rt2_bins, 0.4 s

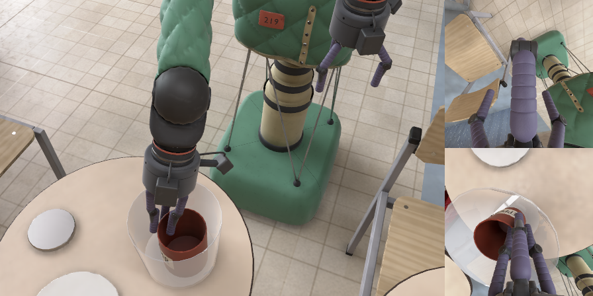R 796 -38 814, 32 -6 -95, -17 -98 0, 19. L 467 165 937, 0 0 -100, 0 -100 0, 102. Camera 1075 174 1436, -58 -23 -78, -37 93 1

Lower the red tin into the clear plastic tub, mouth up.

0 126 128 163 128 128 128 208 128 128 128 128 128 128 0
